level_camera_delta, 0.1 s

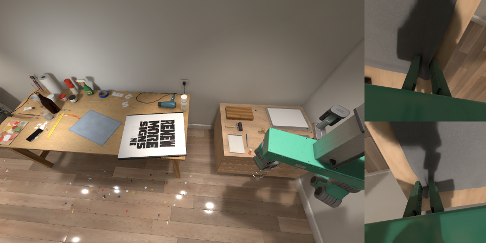R 1278 1420 616, 8 100 1, 3 -1 100, 16. L 1093 1418 623, 8 100 0, -3 1 -100, 25. Base. Camera 2040, -2 80 60, 100 2 0

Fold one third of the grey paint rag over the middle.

R500503498499500500492 L498505498499500500490 B500500500
